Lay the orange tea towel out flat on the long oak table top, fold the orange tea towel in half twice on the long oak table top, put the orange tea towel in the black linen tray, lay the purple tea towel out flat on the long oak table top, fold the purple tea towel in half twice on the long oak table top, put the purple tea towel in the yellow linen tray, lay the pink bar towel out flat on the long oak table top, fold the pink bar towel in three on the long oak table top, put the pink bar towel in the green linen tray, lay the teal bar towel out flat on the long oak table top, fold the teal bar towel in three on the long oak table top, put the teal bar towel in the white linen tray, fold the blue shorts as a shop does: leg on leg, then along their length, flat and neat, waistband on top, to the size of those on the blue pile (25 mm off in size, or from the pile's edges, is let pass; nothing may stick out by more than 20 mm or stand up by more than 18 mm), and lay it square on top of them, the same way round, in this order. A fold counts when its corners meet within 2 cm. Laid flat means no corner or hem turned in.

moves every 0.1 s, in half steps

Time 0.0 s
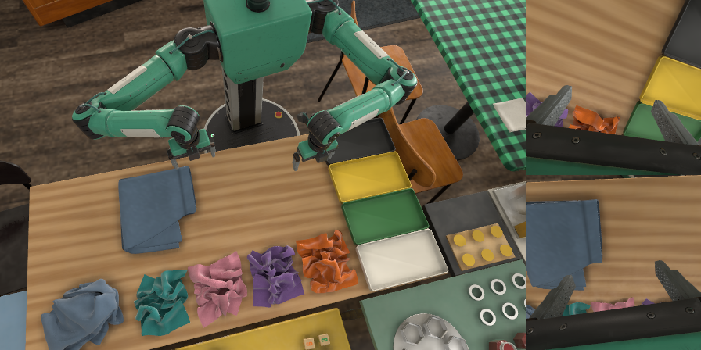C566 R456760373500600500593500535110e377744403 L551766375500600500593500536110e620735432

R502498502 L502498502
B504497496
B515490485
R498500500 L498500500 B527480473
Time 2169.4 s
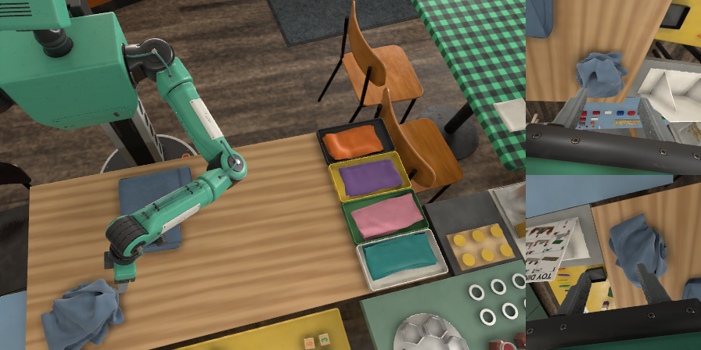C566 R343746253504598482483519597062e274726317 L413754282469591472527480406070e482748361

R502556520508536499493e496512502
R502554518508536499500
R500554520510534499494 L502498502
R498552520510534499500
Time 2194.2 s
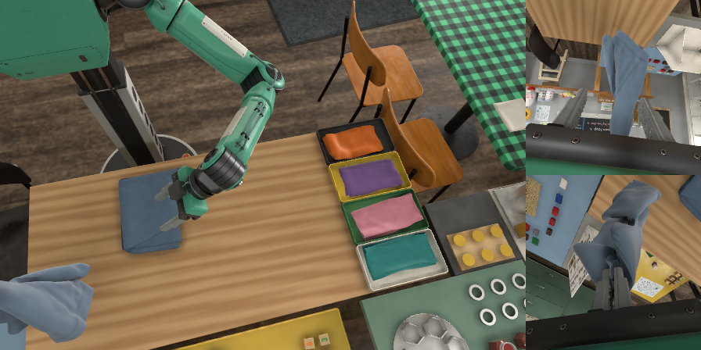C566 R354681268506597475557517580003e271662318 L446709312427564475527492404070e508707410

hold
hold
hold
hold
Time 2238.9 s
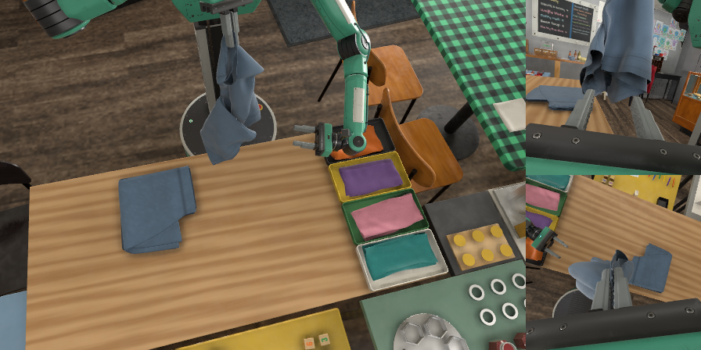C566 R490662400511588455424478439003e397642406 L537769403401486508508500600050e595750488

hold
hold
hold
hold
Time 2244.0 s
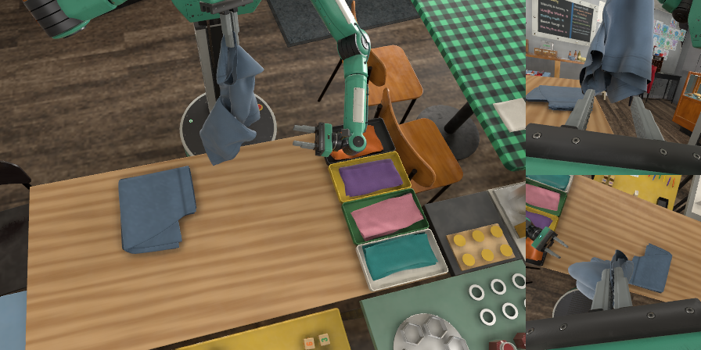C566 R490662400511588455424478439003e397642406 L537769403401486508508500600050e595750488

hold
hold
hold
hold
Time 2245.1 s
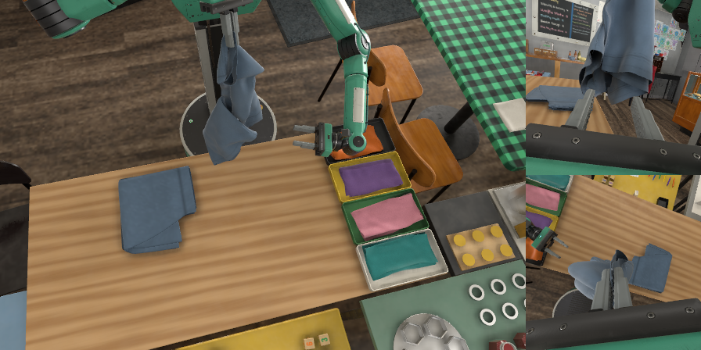C566 R490662400511588455424478439003e397642406 L537769403401486508508500600050e595750488

R496498502506498499500e492502499
R496500502513494495500e484502500
R496498502515492495500e482502502
R496498502515494495500e484504502 L496498502
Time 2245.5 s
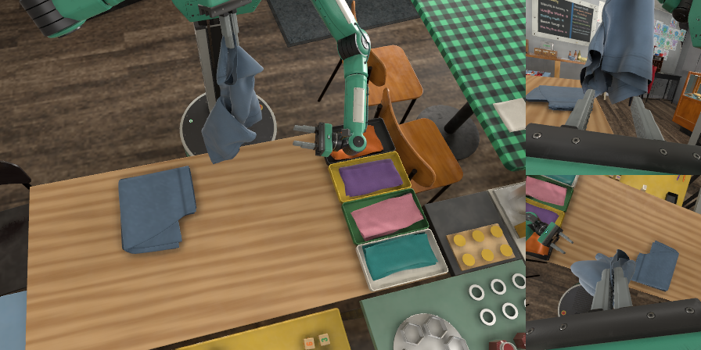C566 R489663400514591461425484435003e395642406 L537769403401486508508500600050e595750488

R498498504515494495500e488508499
R498498504515494493500
R498496502515494493500
R496496502515494495500
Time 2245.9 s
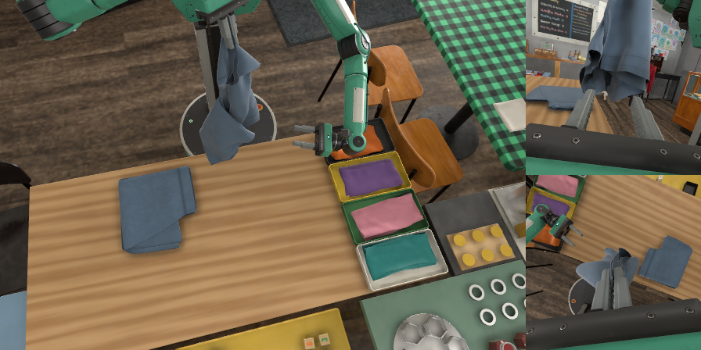C566 R489663400519594472428494431003e392644406 L537769403401486508508500600050e595750488

R498498502515492495500
R498498502515492495500
R498498502515494495500
R498498502515494495500
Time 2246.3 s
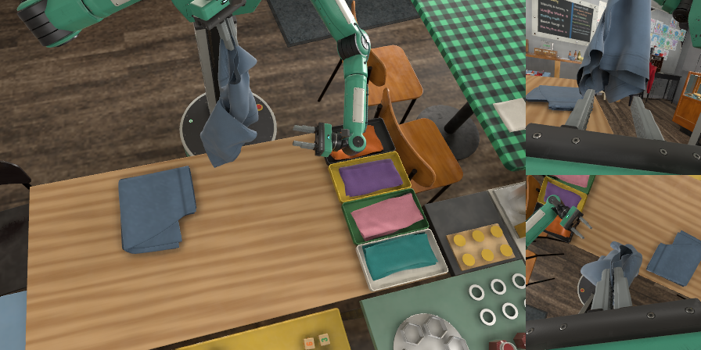C566 R489663400524596483431504428003e391648405 L537769403401486508508500600050e595750488

R496496504517494496500
R496496504515494495500
R496496502515494493500
R496496502515494495500
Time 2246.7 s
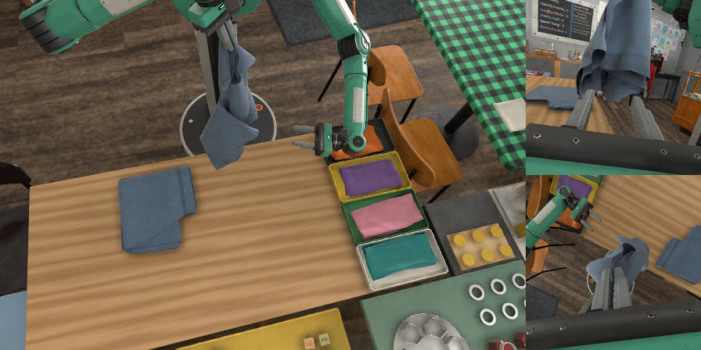C566 R489663400528596495435515425003e391651404 L537769403401486508508500600050e595750488

R496496502510496497500
hold
hold
hold
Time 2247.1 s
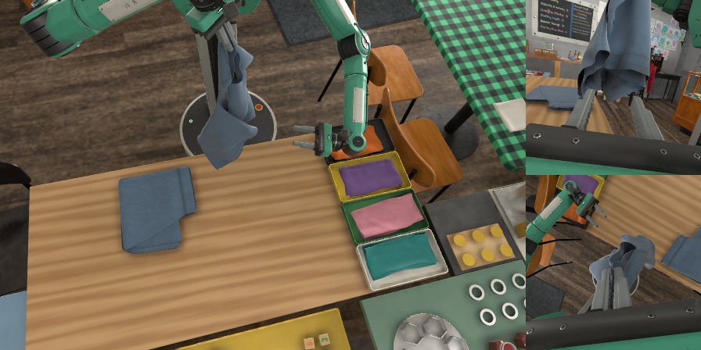C566 R489662399529596500437519425003e390653403 L537769403401486508508500600050e595750488

hold
hold
hold
hold
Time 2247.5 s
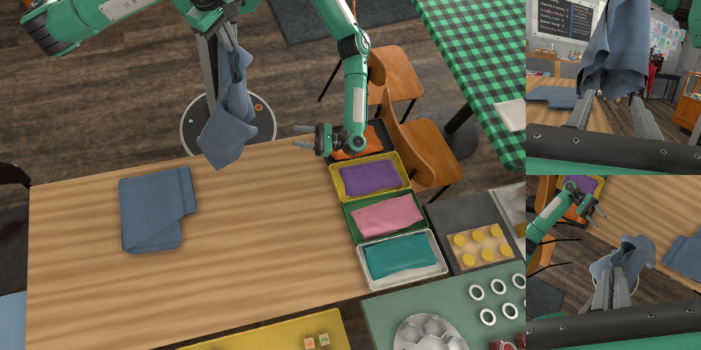C566 R489662399529596500436519425003e390653403 L537769403401486508508500600050e595750488

hold
hold
hold
hold
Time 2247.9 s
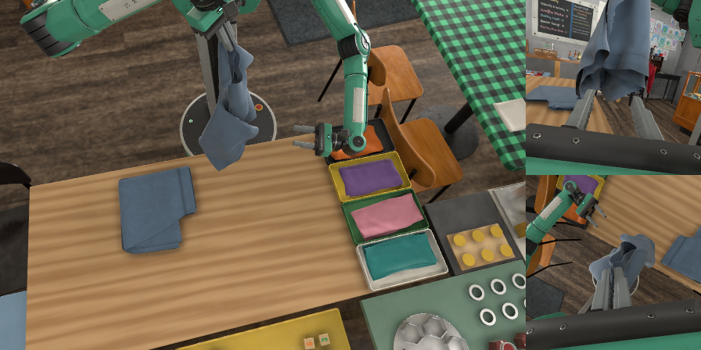C566 R489662399529596500436519425003e390653403 L537769403401486508508500600050e595750488

hold
hold
hold
hold
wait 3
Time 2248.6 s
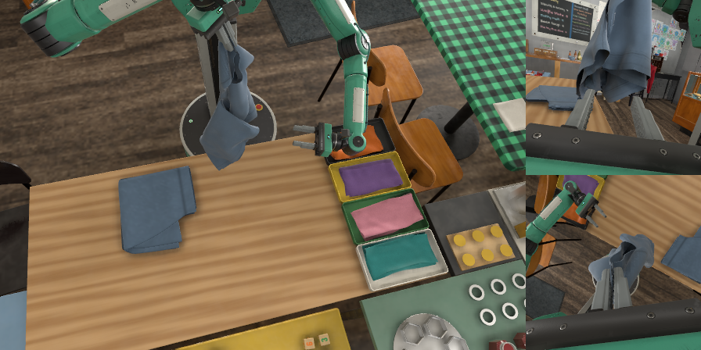C566 R489662399529596500436519425003e390653403 L537769403401486508508500600050e595750488

hold
hold
hold
hold
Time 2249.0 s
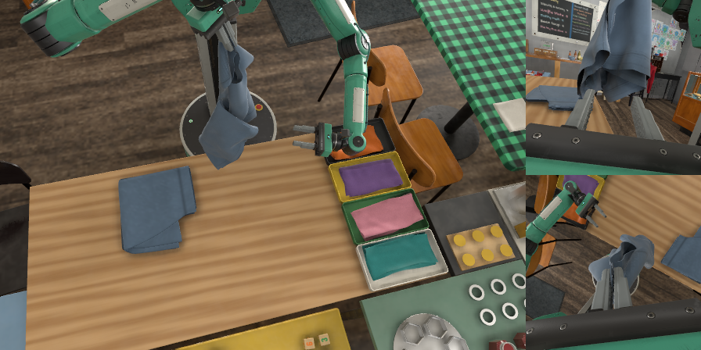C566 R489662399529596500436519425003e390653403 L537769403401486508508500600050e595750488

hold
hold
hold
hold
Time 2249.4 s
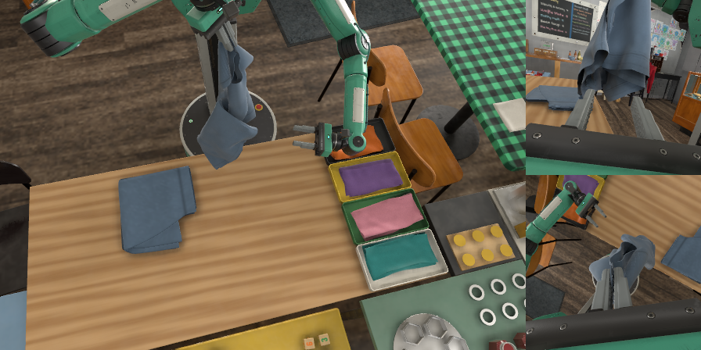C566 R489662399529596500436519425003e390653403 L537769403401486508508500600050e595750488

hold
hold
hold
hold
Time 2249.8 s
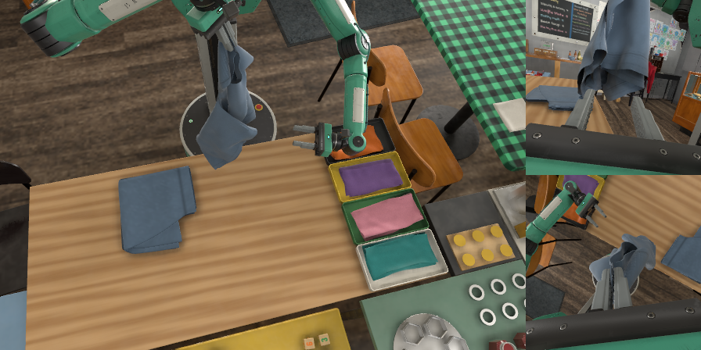C566 R489662399529596500436519425003e390653403 L537769403401486508508500600050e595750488

hold
hold
hold
hold
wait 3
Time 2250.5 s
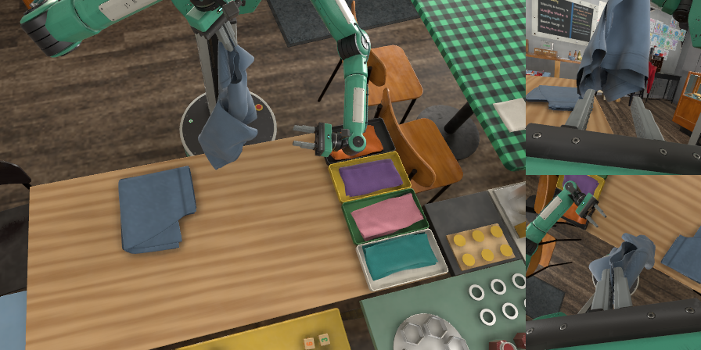C566 R489662399529596500436519425003e390653403 L537769403401486508508500600050e595750488

hold
hold
hold
hold
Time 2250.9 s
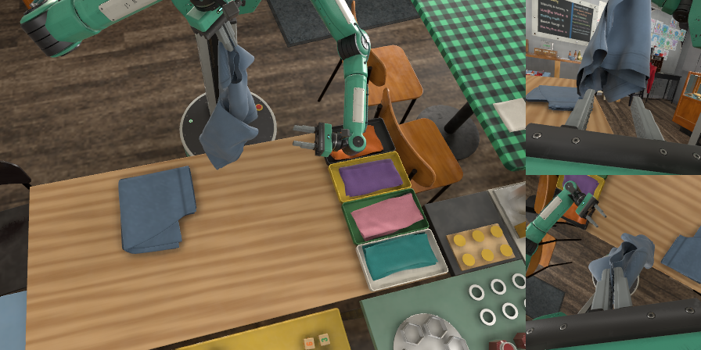C566 R489662399529596500436519425003e390653403 L537769403401486508508500600050e595750488

hold
hold
hold
hold
hold
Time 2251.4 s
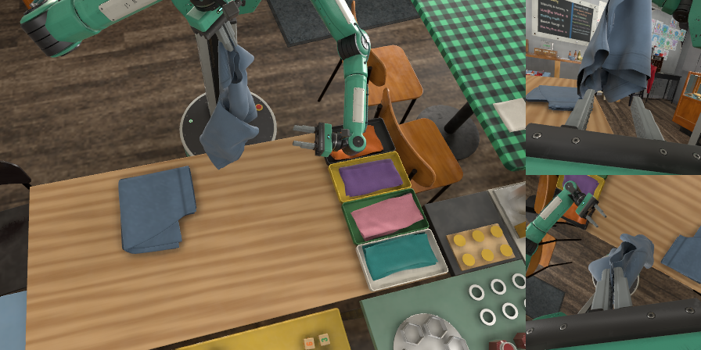C566 R489662399529596500436519425003e390653403 L537769403401486508508500600050e595750488

hold
hold
hold
hold
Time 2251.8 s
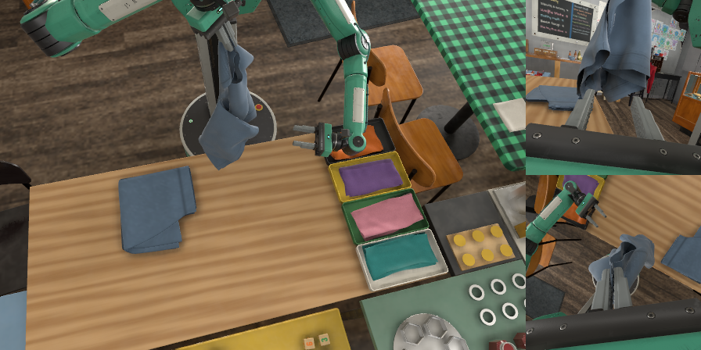C566 R489662399529596500436519425003e390653403 L537769403401486508508500600050e595750488

hold
hold
hold
hold
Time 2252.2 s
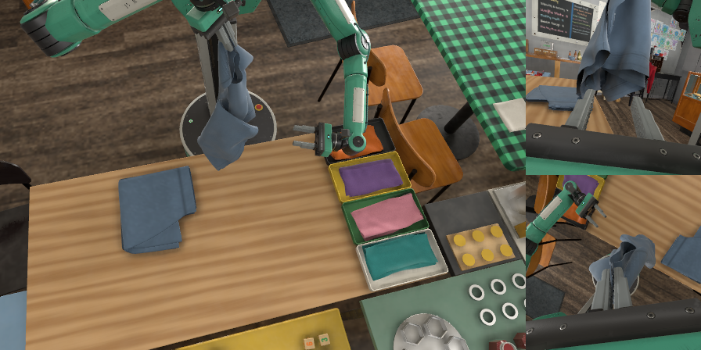C566 R489662399529596500436519425003e390653403 L537769403401486508508500600050e595750488

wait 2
R497496506
R503498510500508500500 L500498504500502498500
R507498515500514500500 L504496504500504498500
R509496515500516500500 L506496505500504498500
